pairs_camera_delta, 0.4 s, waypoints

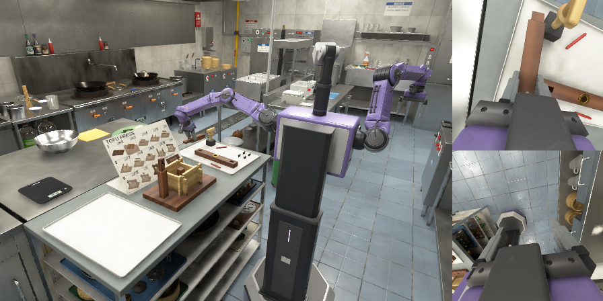R 981 -197 1505, -2 91 42, 85 23 -47, 94. L -227 -86 1879, 23 70 67, 88 15 -46, 35. Base. Camera 805, 2 -91 -42

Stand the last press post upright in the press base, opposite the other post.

R: position x=+0 y=+0 z=+0 | L: position x=+15 y=-26 z=-101 rotation rx=-21.9 ry=-17.2 rz=-12.1 grip=-10 | base forward=+0 left=+0 turn_left=+0.0
